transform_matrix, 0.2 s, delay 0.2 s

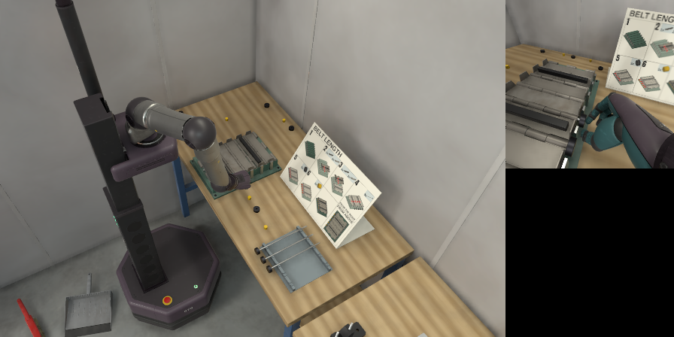R 348 -155 62, 2 47 -88, 100 -5 0, 4, tips 15 33 124, 16 60 125, 7 43 74, -10 40 66, -22 39 60. Base. Camera -173 -1208 1488, 32 57 -75, 87 -49 1
matrix: 0.046 0.999 0.020 0.348 0.879 -0.050 0.474 -0.155 0.475 -0.004 -0.880 0.062; gripper: 0.004; thumb: 0.015 0.033 0.124; index: 0.016 0.060 0.125; middle: 0.007 0.043 0.074; ring: -0.010 0.040 0.066; little: -0.022 0.039 0.060
base: 0.000 0.000 0.000

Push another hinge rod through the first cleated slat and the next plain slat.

matrix: 0.045 0.999 0.020 0.348 0.879 -0.049 0.474 -0.148 0.475 -0.003 -0.880 0.062; thumb: 0.015 0.032 0.125; index: 0.015 0.060 0.125; middle: 0.007 0.044 0.074; ring: -0.010 0.041 0.066; little: -0.021 0.039 0.060
